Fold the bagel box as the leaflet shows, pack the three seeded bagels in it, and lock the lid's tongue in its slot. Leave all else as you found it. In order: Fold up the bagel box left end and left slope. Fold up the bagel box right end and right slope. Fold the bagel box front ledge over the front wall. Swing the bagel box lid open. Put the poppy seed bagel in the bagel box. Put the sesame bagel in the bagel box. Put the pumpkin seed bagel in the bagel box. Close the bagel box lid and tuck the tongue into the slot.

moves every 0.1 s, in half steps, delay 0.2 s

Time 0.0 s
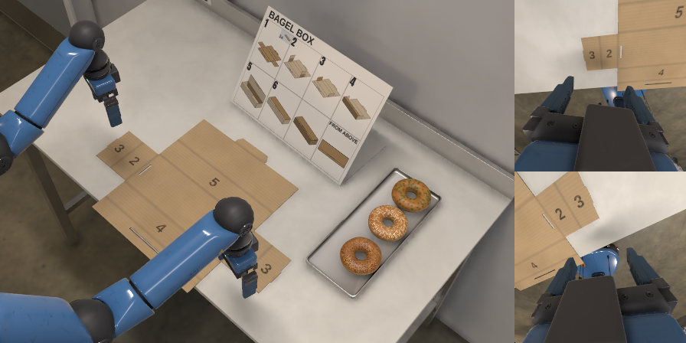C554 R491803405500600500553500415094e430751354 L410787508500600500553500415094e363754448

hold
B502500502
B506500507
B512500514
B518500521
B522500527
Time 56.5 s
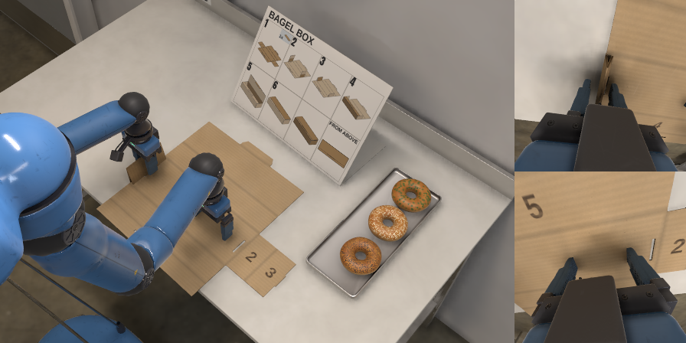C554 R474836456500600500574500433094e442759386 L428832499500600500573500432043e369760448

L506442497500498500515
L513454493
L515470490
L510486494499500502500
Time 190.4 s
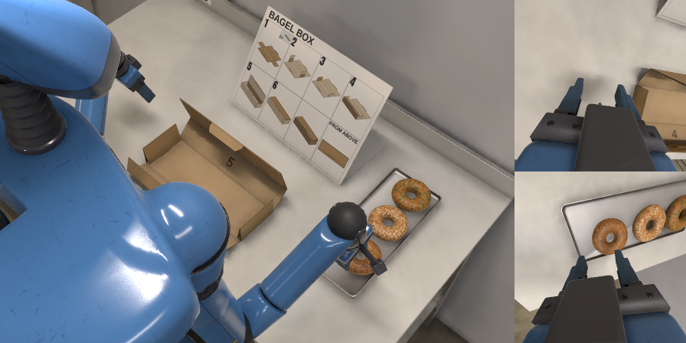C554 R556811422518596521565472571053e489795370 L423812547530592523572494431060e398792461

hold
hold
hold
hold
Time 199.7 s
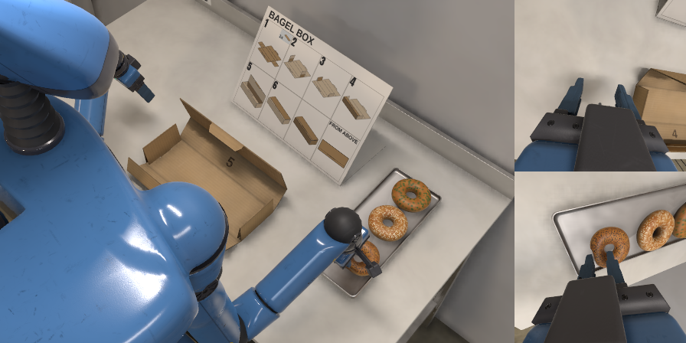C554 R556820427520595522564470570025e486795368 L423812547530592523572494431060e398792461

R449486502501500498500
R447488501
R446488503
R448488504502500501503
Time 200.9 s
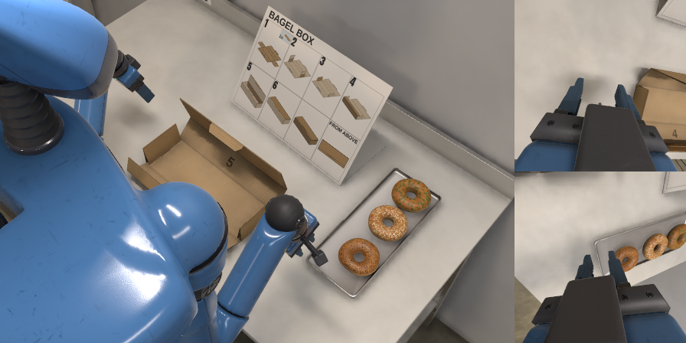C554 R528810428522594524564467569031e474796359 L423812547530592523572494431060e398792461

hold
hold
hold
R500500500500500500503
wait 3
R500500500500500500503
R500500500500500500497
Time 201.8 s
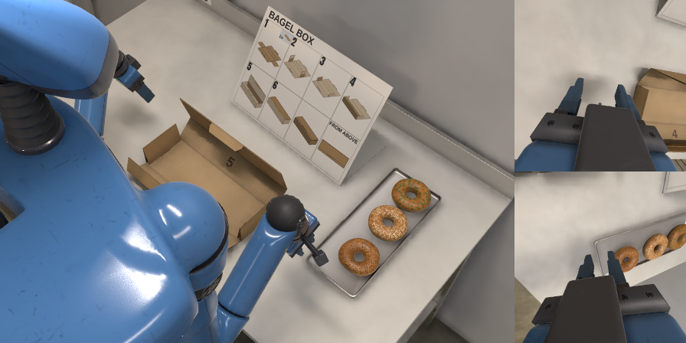C554 R529810428522595524564467569028e475796359 L423812547530592523572494431060e398792461

hold
hold
hold
hold
hold
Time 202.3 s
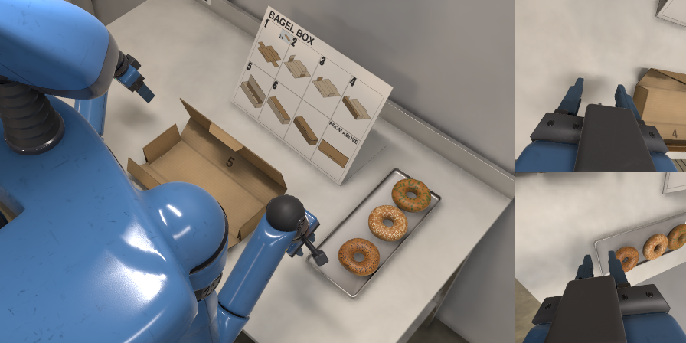C554 R529810428522595524564467569028e475796359 L423812547530592523572494431060e398792461

hold
hold
R500500500500500500503
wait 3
R498498499500500500503
R498498499500500500497
R500500500
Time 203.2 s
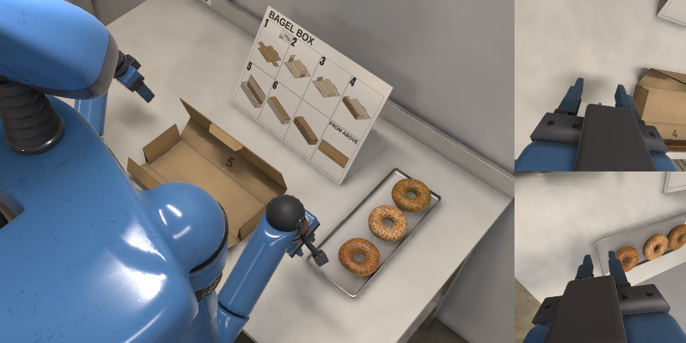C554 R529810428522595524564467569032e475796359 L423812547530592523572494431060e398792461

hold
R501500498500500500507
hold
hold
hold
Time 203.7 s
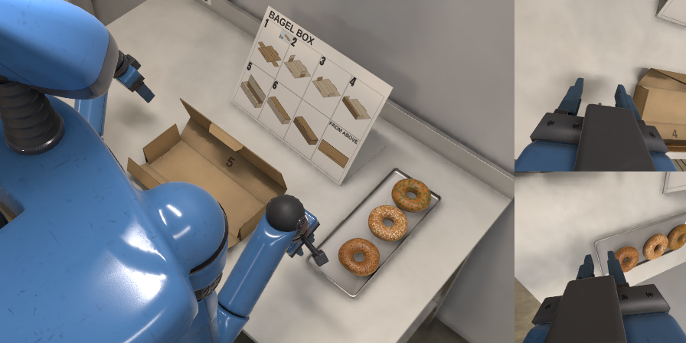C554 R529810428522595524564467570028e474796359 L423812547530592523572494431060e398792461

R500500500500500500497
hold
hold
hold
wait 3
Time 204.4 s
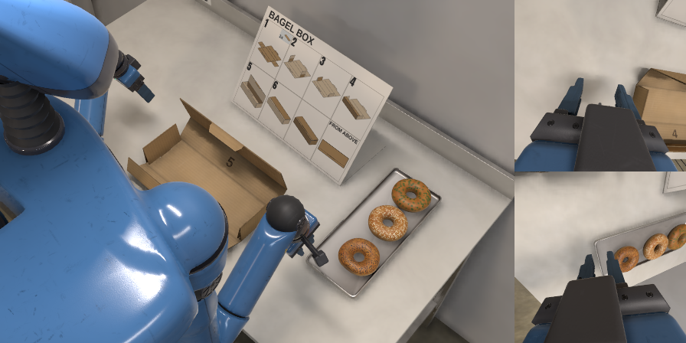C554 R529811428522595524564467570026e474796359 L423812547530592523572494431060e398792461

hold
R524506497500500500527
R549512492499500502500
R558512488
R557510487497500501500
R555510486497500501500
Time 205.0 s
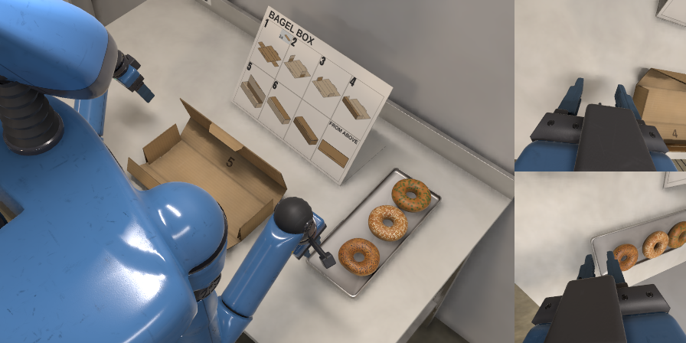C554 R534812427521595524564468570026e476796361 L423812547530592523572494431060e398792461

R552514487497498501500
R542520493497500501500
R530526498
R527528501499500502500
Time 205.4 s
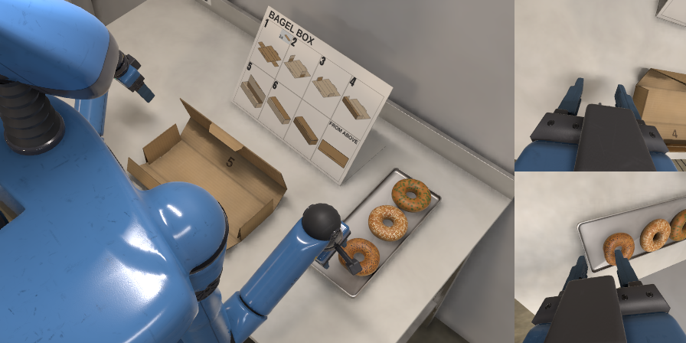C554 R546815424520595523564470571053e481796365 L423812547530592523572494431060e398792461

R526526502
R529526502
R527526501498500499500
R519532503
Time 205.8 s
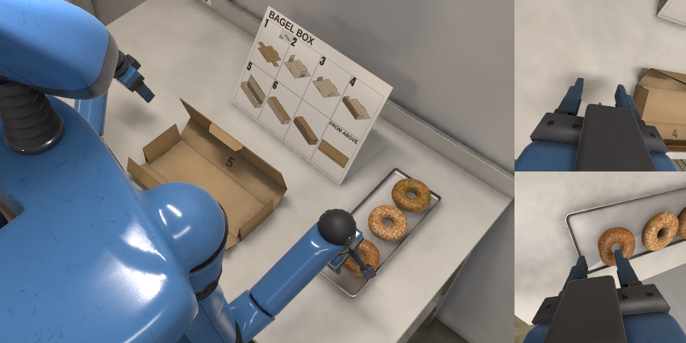C554 R553821424518596522565472571053e484796367 L423812547530592523572494431060e398792461

R509536505
R504528505
R504518502
R504516502
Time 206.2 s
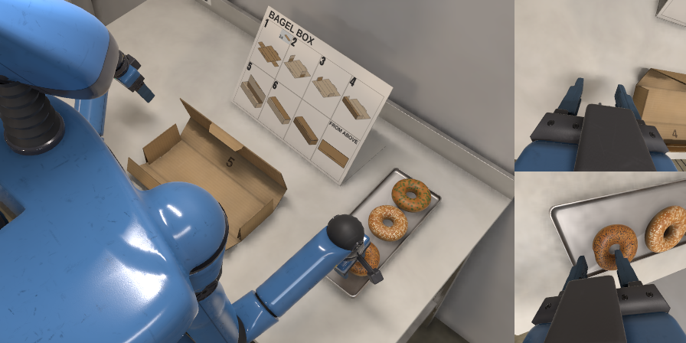C554 R558828425518596521565472571053e485796368 L423812547530592523572494431060e398792461

R503514504
R501508503
hold
R500504500
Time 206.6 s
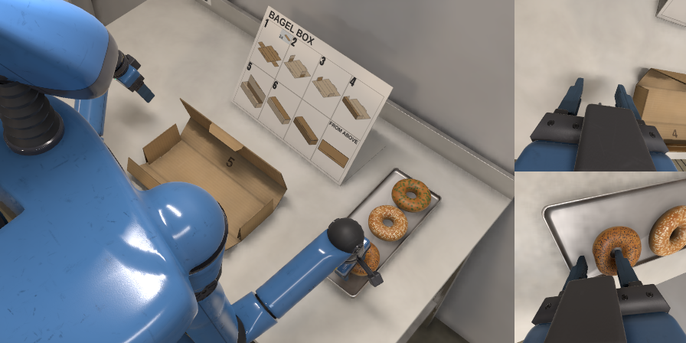C554 R558832426519596521565472571053e485796368 L423812547530592523572494431060e398792461

hold
hold
hold
hold
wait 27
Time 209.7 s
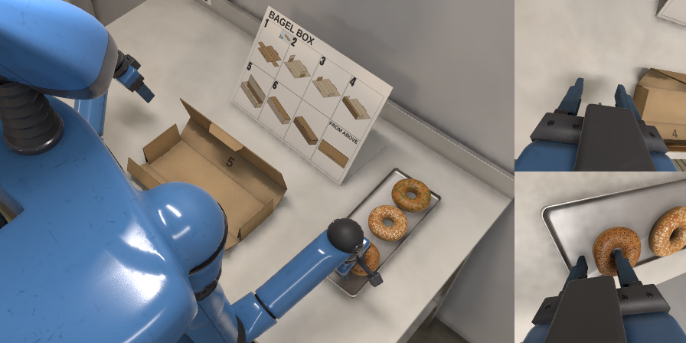C554 R558832426519596521564471571053e485796368 L423812547530592523572494431060e398792461

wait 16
R500504500499500502497
hold
hold
R500502500500500500508
R500502500499500502497
R500504500499500502500
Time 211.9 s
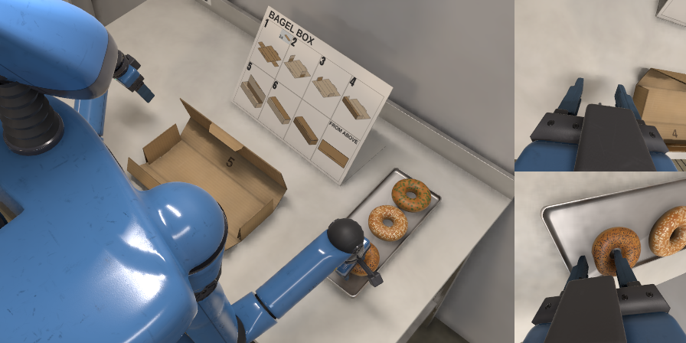C554 R558832426519596521564471571050e485796368 L423812547530592523572494431060e398792461

hold
hold
hold
R498504499499500502497
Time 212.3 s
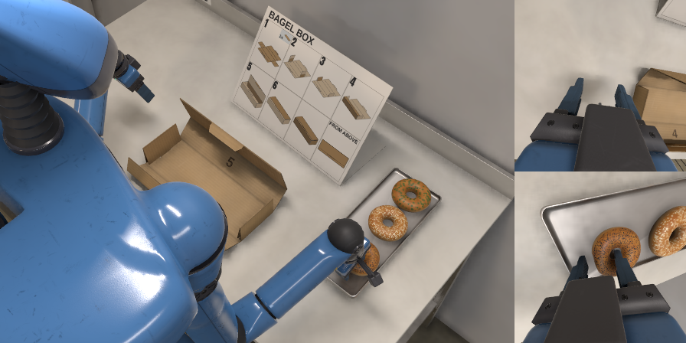C554 R558832426519596522565471571047e485796368 L423812547530592523572494431060e398792461

hold
R499504497499500502497
hold
R498504499497500501497
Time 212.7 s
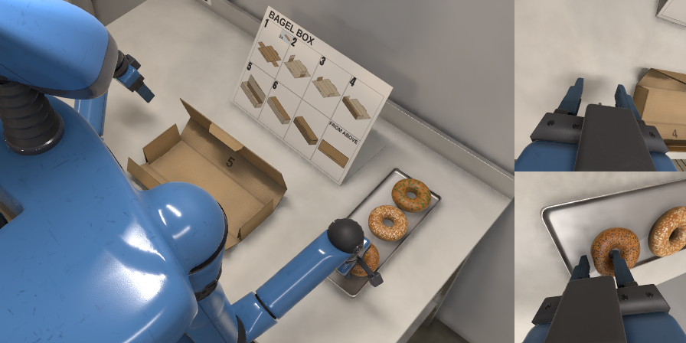C554 R558832426519596522565471571042e485796368 L423812547530592523572494431060e398792461

R498504499
R499504497499500502497
hold
R496504498499500502497
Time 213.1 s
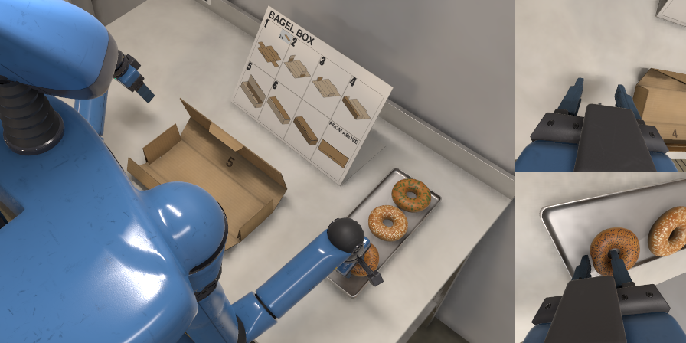C554 R559832426519596521564471571037e485796368 L423812547530592523572494431060e398792461

hold
R497506496497500501497
hold
R496506498498500504497
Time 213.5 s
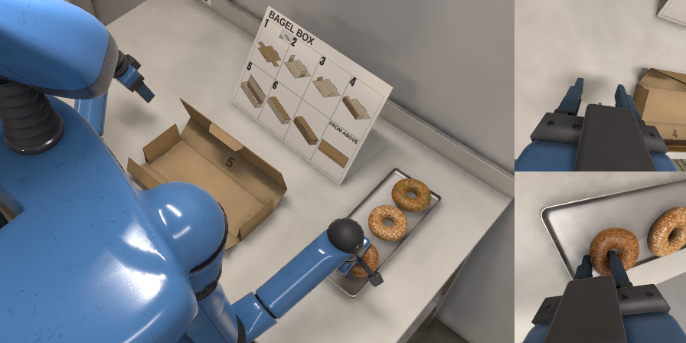C554 R559832426519596522564471571033e485796368 L423812547530592523572494431060e398792461

hold
R497504496499500502497
hold
hold
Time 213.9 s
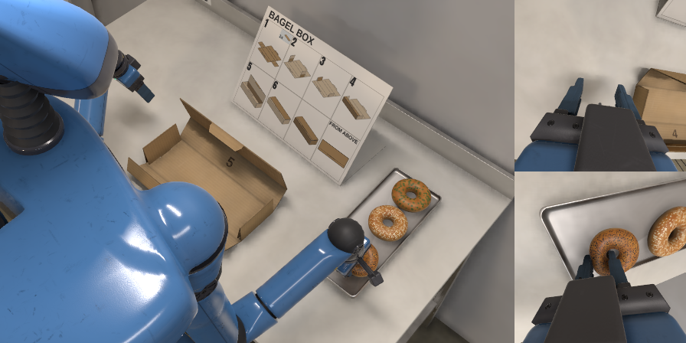C554 R559832426519596522564471571030e485796368 L423812547530592523572494431060e398792461

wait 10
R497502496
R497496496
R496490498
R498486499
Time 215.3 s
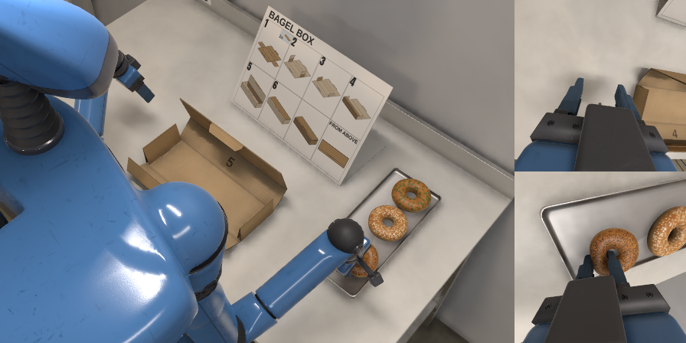C554 R559832426519596522564471571030e485796368 L423812547530592523572494431060e398792461

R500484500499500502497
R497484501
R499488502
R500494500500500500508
